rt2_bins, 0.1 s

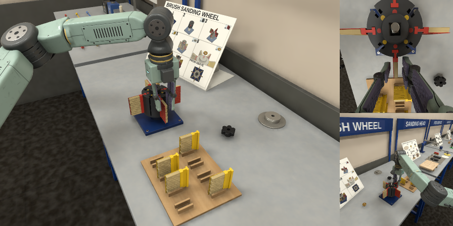R 749 103 961, 2 1 -100, 100 -4 2, 26. Base. Camera 500 -479 1396, 33 73 -60, 90 -43 -2

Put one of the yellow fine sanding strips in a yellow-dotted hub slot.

0 128 123 137 130 121 114 189 128 128 128
